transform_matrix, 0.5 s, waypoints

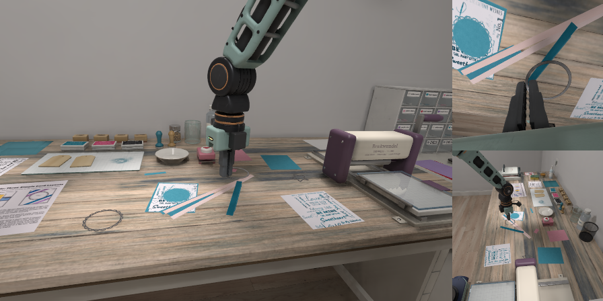R 557 253 55, 1 0 -100, 37 -93 0, 5. Camera 53 380 306, 92 -23 -33, -22 -97 6
matrix: 0.930 0.367 0.006 0.557 0.367 -0.930 0.001 0.253 0.006 0.001 -1.000 0.055; gripper: 0.005

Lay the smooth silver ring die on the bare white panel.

matrix: 1.000 0.018 0.001 0.506 0.018 -1.000 -0.001 0.102 0.001 0.001 -1.000 0.038
